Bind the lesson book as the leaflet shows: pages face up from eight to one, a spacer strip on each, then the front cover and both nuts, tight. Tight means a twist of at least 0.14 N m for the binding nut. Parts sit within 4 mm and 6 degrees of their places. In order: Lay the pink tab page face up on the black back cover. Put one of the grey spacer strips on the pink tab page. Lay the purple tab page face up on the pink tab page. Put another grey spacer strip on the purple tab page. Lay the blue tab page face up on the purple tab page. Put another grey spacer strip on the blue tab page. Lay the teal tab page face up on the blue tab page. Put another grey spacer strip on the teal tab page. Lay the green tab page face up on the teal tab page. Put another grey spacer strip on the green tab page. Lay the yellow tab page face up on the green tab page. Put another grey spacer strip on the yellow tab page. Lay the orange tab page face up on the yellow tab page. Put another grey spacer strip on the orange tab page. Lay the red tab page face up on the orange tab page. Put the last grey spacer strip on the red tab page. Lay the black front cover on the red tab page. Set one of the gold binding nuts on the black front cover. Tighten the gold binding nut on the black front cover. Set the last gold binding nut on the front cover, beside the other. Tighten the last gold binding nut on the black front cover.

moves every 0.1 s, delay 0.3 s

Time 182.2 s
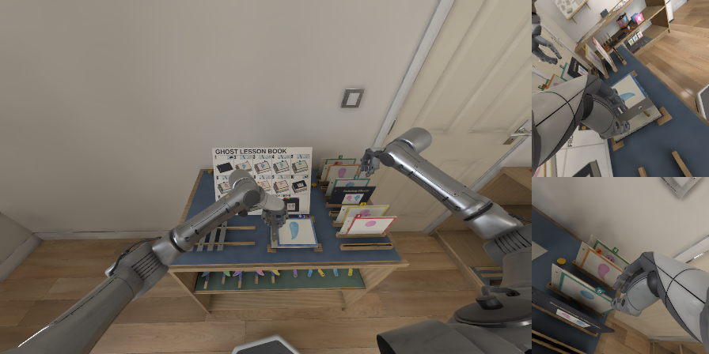C542 R609624398500600500498500600018t516533634i525568636m506568635r489568632e635590290 L507650349501600499400501497017t516467634i526434636m507434635r489454560e421618293 E488541

L499500499
L499502498501499500500
L499503498t501490497
L499504498t501490497
L499504499t501490497
L500505499t501490498m500504499
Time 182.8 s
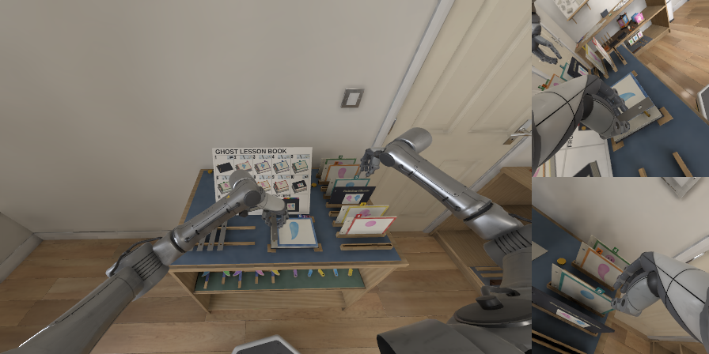C542 R609624398500600500498500600018t516533634i525568635m506568635r489568631e635590290 L508651349501600500400501497017t516467634i526434636m507434635r489454560e421618293 E488541

L500504499t501490498
L499504499t501490497
L499504499t501490497
L499505499t501490497m500505498
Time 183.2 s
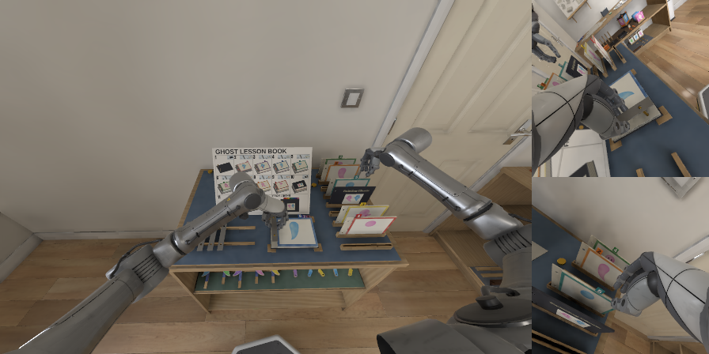C542 R609624398500600500498500600018t516533634i525568635m506568635r489568631e635590290 L508653349501600500400501496017t516467634i526434636m507434636r489454560e421619292 E488541

L500505499t500490498
L500505499t500490498
L499504499t501490497
L499504499t501490497
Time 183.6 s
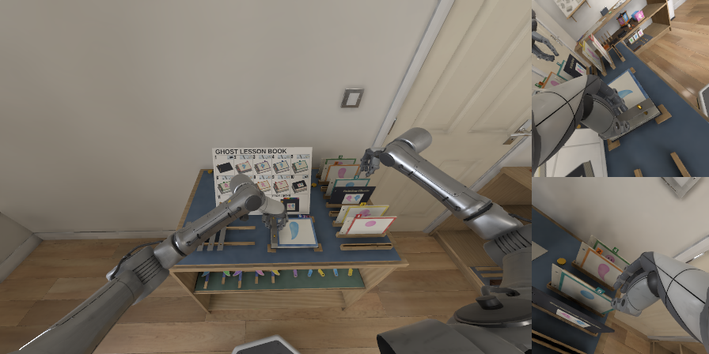C542 R609624398500600500498500600018t516533634i525568636m506568635r489568632e635590290 L508655349501600500400501496017t516467634i526434636m507434636r489454560e421620291 E488541

L499504499t501490497
L500504498
L500503498
hold
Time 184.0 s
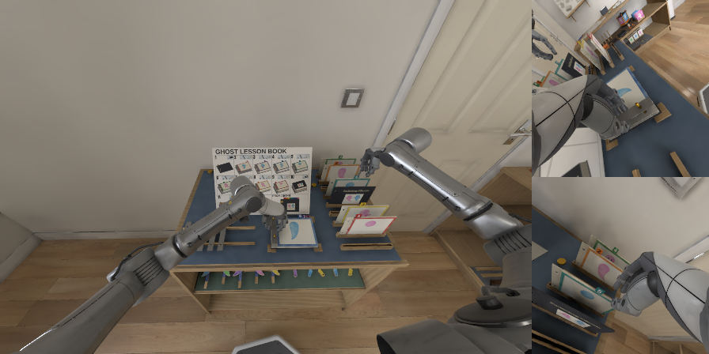C542 R609624398500600500498500600018t516533634i525568636m506568635r489568632e635590290 L508657349501600500400501496017t516467634i526434636m507434636r489454560e421620291 E488541

L499499499
hold
hold
Lt500495499i499503499m500502499
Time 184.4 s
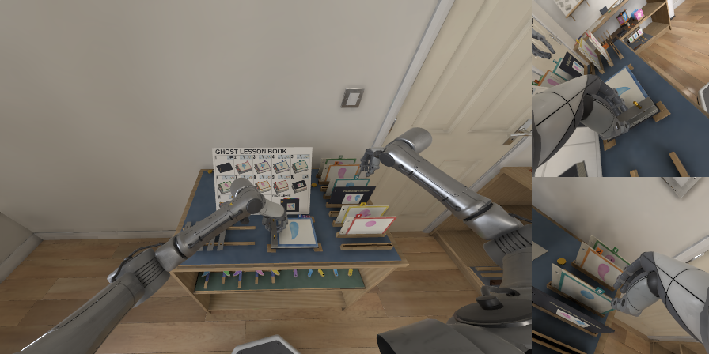C542 R609624398500600500498500600018t516533634i525568636m506568635r489568632e635590290 L508659349501600500400501496017t516467634i526434636m507434636r489454560e421621290 E488541

Lt500501500i500501500m500501500
Li500499500m500499500
hold
Lt500500499i500498500m500499500
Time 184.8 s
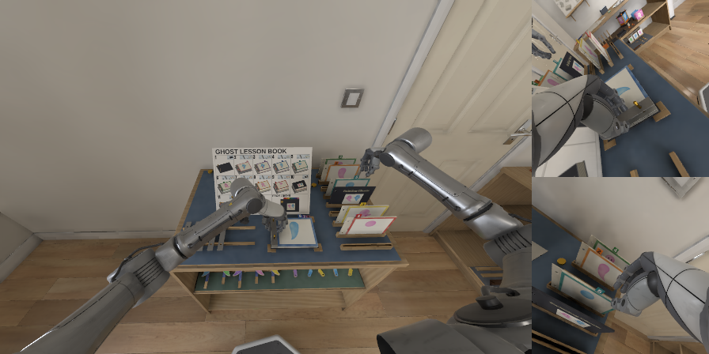C542 R609624398500600500498500600018t516533634i525568635m506568635r489568632e635590290 L508659349501600500400501496017t516467634i526434636m507434636r489454560e421621290 E488541

Lt500501500m500499500
Lt499505500i500495500m500495500r500500501
Li500494499m500493499r500502505
Lt500503500i500495500m500495499r500501506
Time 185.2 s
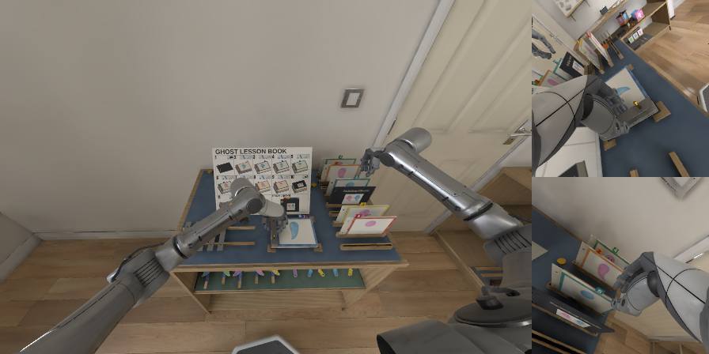C542 R609624398500600500498500600018t516533634i525568636m506568635r489568632e635590290 L508659349501600500400501496020t515469634i526433636m507433636r489454560e421621290 E488541

Lt500499500r500501506
Lt500499500r500501506
hold
Lr500501503
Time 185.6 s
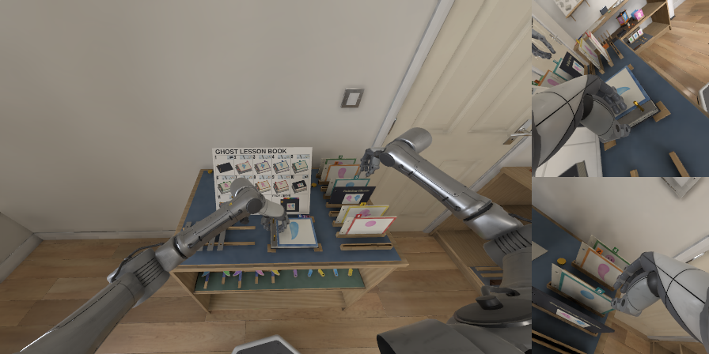C542 R609624398500600500498500600018t516533634i525568636m506568635r489568632e635590290 L508659349501600500400501496031t515473634i526427635m507426635r489455564e421621290 E488541

hold
hold
L499494499
L499489499
L499483499
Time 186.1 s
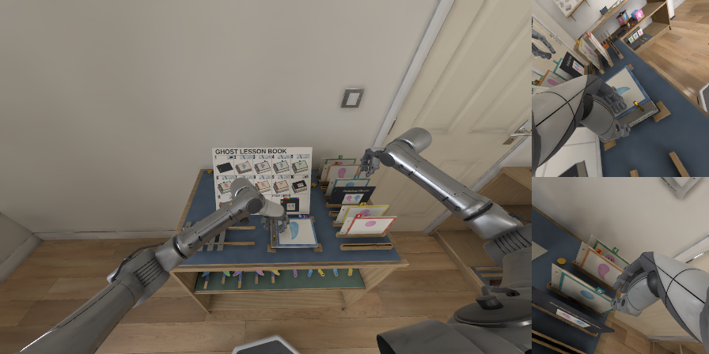C542 R609624398500600500498500600018t516533634i525568636m506568635r489568632e635590290 L508659349501600500400501496030t515472634i526426636m507426635r489457571e421621290 E488541

L500479498
L500475499
L499475499
L498480499
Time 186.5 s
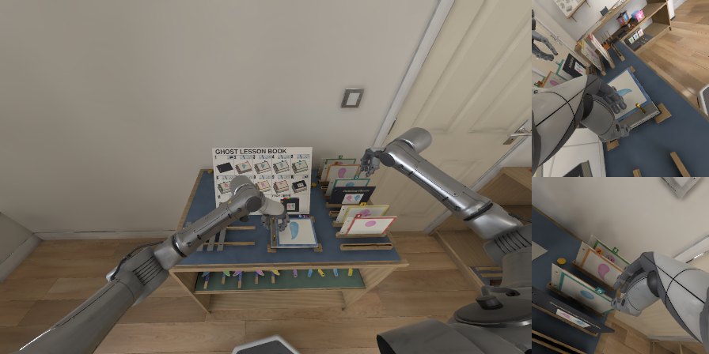C542 R609624398500600500498500600018t516533634i525568635m506568635r489568631e635590290 L508656349501600500400501496030t515472634i526426636m507426635r489457571e421620291 E488541

L499486498
L500492499499500500500
hold
hold
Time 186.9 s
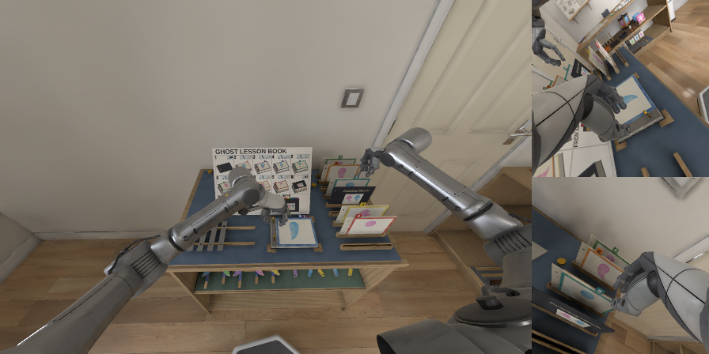C542 R609624398500600500498500600018t516533634i525568635m506568635r489568631e635590290 L508646349501600501400501496030t515472634i526426636m507426635r489457571e420616294 E488541

hold
R499503498
R499509498
R499515498
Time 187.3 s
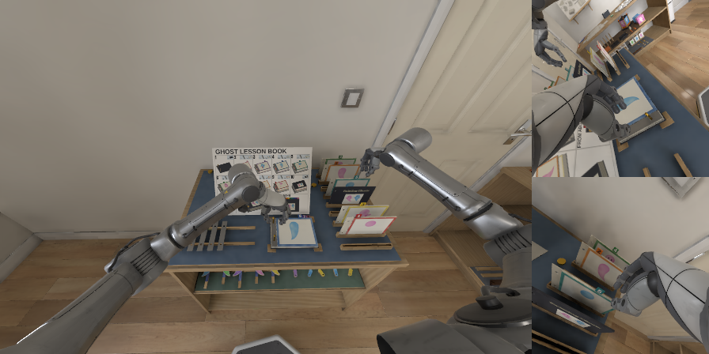C542 R609625398500600500498500600018t516533634i525568635m506568635r489568632e635590290 L508644349501600500400501496030t515472634i526426636m507426635r489457571e420616295 E488541

R499518499
R499518499
R499516498500499500500
R500513498
